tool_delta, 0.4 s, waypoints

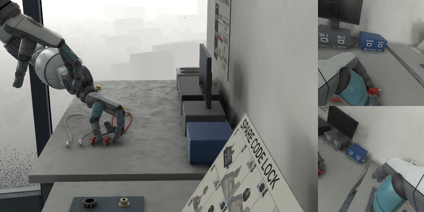R -276 286 1094, 0 100 0, 100 0 3, 119, tips 21 -14 152, 30 130 154, 6 130 155. L -168 537 1349, -1 71 -71, -100 0 1, 11, tips 22 -36 153, 23 -81 155, 8 -55 93. Base. Camera 556, 0 31 95, 100 1 0

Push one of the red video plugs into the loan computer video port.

R500500500t500500500i500500500m500500500 L499500502500500500489t499492500i502508500m500501500 B500500500
